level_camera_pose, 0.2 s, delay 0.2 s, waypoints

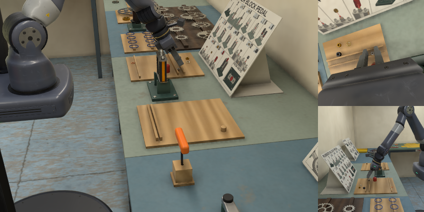R 68 556 1397, 49 87 8, 15 0 -99, 20. Base. Camera 1456, -1 47 88, 100 2 0
R517639599549587508515500401020 B500500500

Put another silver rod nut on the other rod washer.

R517641599
